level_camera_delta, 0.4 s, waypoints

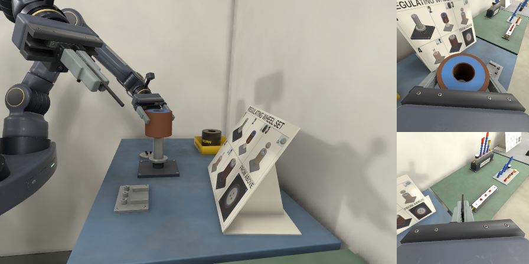R -151 14 365, 71 59 -39, -48 0 -88, 4. L -136 158 881, 58 55 -60, -73 0 -69, 100. Base. Camera 363, 1 23 97, 100 -4 0

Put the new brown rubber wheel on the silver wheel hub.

R500500500500500500496 L498512500500500500490
